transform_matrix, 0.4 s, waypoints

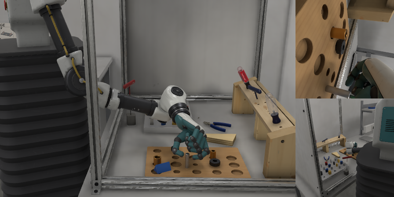R 344 -541 830, -58 -57 -58, 69 -72 2, 15, tips 18 26 106, 17 68 108, 7 43 74, -10 40 66, -21 39 60. Base. Camera -66 -1341 1315, 32 89 -32, 94 -34 -1
matrix: 0.429 0.691 -0.581 0.344 0.391 -0.722 -0.570 -0.541 -0.814 0.017 -0.580 0.830; gripper: 0.015; thumb: 0.018 0.026 0.106; index: 0.017 0.068 0.108; middle: 0.007 0.043 0.074; ring: -0.010 0.040 0.066; little: -0.021 0.039 0.060
base: 0.000 0.000 0.000

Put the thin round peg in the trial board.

matrix: 0.741 0.550 -0.386 0.345 0.487 -0.835 -0.256 -0.538 -0.463 0.001 -0.886 0.826; index: 0.018 0.068 0.107; middle: 0.007 0.044 0.073
